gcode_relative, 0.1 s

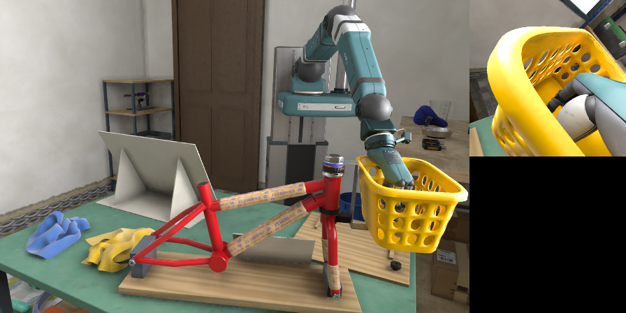R 768 37 936, 0 0 -100, 100 3 0, 10, tips 14 28 125, 16 61 126, 7 45 70. Base. Camera 1439 -322 1234, -97 2 -26, 2 100 2

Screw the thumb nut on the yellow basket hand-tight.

G91 G1 X0.0 Y0.0 Z0.0 A0.0 B0.0 C0.0 S14.1
M100 (thumb) 0.2 -3.1 0.0
M100 (index) 0.4 3.1 0.0
